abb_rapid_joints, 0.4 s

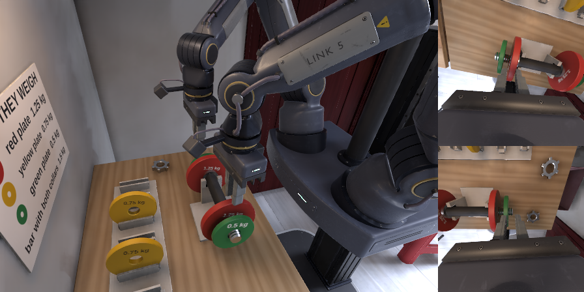R joints -11 27 13 106 -28 59 34, 416 -105 172, 0 1 -100, 9 -100 -1, 17. L joints -28 25 -7 110 -19 55 43, 396 102 168, 0 0 -100, 15 -99 0, 17. Torso joints 530. Base. Camera 542 418 521, -27 -78 -57, -95 30 4
T_ROB_R: MoveAbsJ [-10.7,26.5,12.7,106.1,-27.9,59.2,34.0], vmax, fine, tool0;
T_ROB_R: g_MoveTo 16.8;
T_ROB_L: MoveAbsJ [-28.2,24.5,-6.9,110.2,-19.5,54.7,42.8], vmax, fine, tool0;
T_ROB_L: g_MoveTo 16.8;
Set_torso [529.8];
Set_base [0.0,0.0,0.0];

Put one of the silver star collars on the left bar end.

T_ROB_R: MoveAbsJ [-1.0,29.4,15.0,94.3,-29.3,65.4,3.4], vmax, fine, tool0;
T_ROB_R: g_MoveTo 76.0;
T_ROB_L: MoveAbsJ [-43.9,32.7,-9.6,104.7,-13.4,55.3,81.8], vmax, fine, tool0;
T_ROB_L: g_MoveTo 75.1;
Set_base [0.2,0.0,0.0];
